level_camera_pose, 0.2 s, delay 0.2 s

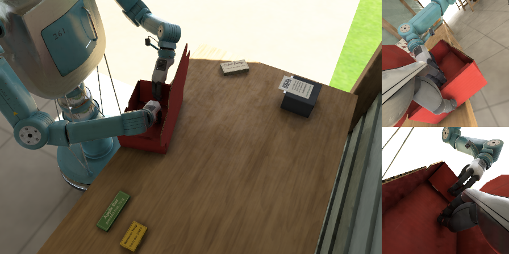R -130 892 665, 14 98 16, 27 -19 94, 0, tips 13 46 122, 21 45 123, 6 50 125. L -120 864 781, -2 100 -9, 21 9 97, 36, tips 15 -24 124, 21 -74 125, 4 -75 125. Base. Camera 1689, 0 81 58, 100 0 0
R468723416514598516527481594000t500500500i500500500m500500500 L470716445498600491521509597036t500500500i500500500m500500500 B500500500

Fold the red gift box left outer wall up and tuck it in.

R467724416514598515527481595000t507530483i497481488m499487493 L470717446499600494521506598015t501490498i500508499m500504500
